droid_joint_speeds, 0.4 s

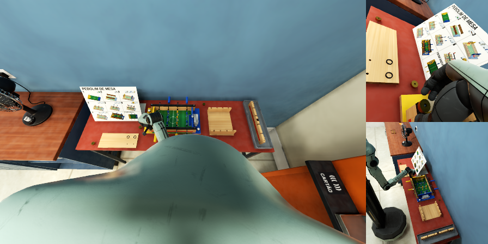R joints -35 3 101 17 -71 -29, 445 346 108, 1 0 -100, 46 89 0, 39, tips 20 27 149, 31 85 150, 8 85 149, -13 48 79. Torso joints 804. Base. Head 10 62. Camera 93 11 945, 46 8 -88, 17 -99 0

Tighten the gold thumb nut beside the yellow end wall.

[0.22, 0.33, -0.41, 0.63, -0.60, -1.38, 0.66, 0.000, 0.000, 0.000, 0.000, 0.000, 0.000, 0.000, 0.000, 0.000, 0.000, 0.000, 0.000, 0.000, 0.000, 0.000, 0.000, 0.00, 0.00]
